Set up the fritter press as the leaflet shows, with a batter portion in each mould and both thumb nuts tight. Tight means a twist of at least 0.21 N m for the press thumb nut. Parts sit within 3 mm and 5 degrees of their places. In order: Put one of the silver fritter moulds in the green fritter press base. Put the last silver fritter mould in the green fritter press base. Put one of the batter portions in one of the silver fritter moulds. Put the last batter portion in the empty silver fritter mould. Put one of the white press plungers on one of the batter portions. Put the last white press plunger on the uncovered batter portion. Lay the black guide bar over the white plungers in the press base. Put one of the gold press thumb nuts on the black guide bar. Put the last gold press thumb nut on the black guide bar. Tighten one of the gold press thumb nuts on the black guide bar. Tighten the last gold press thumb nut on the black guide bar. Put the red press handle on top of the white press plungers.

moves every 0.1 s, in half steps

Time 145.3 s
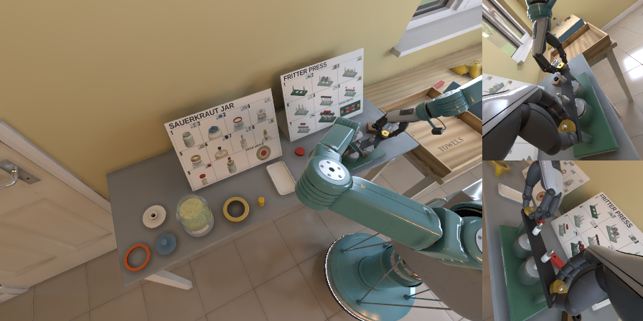C557 R639682397500600500417500556020t515529624i522563625m505565625e727606403 L595682377500600499424499435020t516471624i522437625m503437625e539610306

R499500502500574500500 L500500500501574498500i499519493m502511496e498588517
R501500503500586500500 L500500500501588498500e514570539
R501500503501602498500 L503500499500602500500
R501500503501610498500e394508492 L503500499500610500500
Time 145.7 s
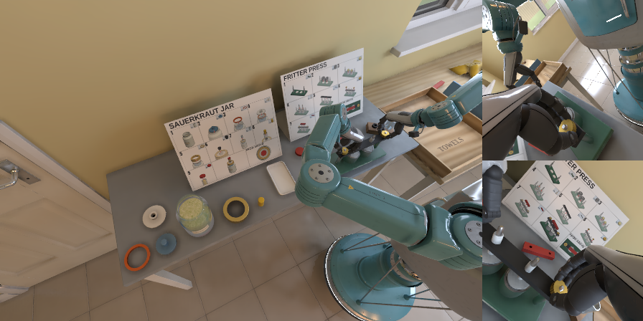C557 R638682397499600500470500595019t513529624i522562625m504565625e712608404 L594682377500600500400500496019t518471624i523437625m504437625e541625313

R504500502501606498500 L503500499500608500500
R504500500501572498500t508528489i498482493 L504500497500572500500
L503500499499530502500
Rt512528489m500488495 Lt494472489i498517493
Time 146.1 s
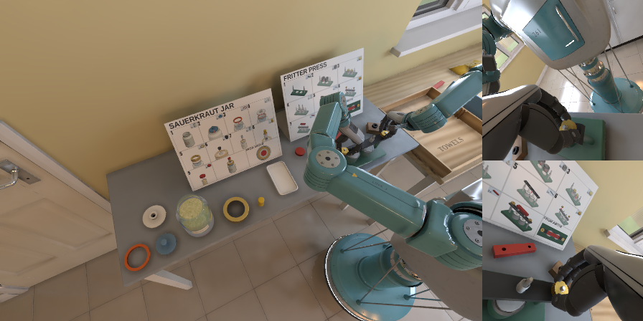C557 R638682398500600501511500599019t510530623i522560625m504567625e698611402 L594682377501600499407501537017t522471624i523438625m504439625e549627324

hold
R508500497498504499500 L503500499500504500500
R509500500498520499500t513528489 L503500499500518500500
R509500500498534499500 L503500499502534501500t492473489i498516494
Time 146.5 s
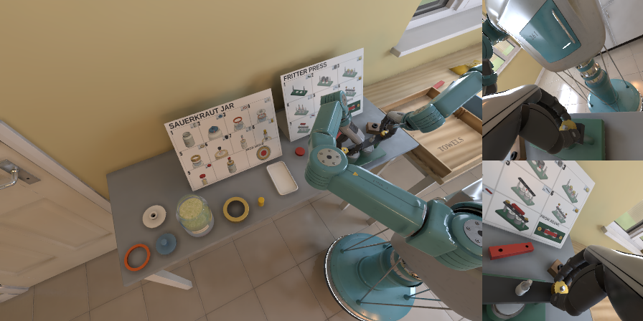C557 R638682398499600500519500598019t512530623i522560625m504567625e697611402 L594682377501600499410501544017t522471624i522438625m504439625e550627325

R507500499501528498500 L503500499501530503500
hold
Lt491473489
R510500498498502499500
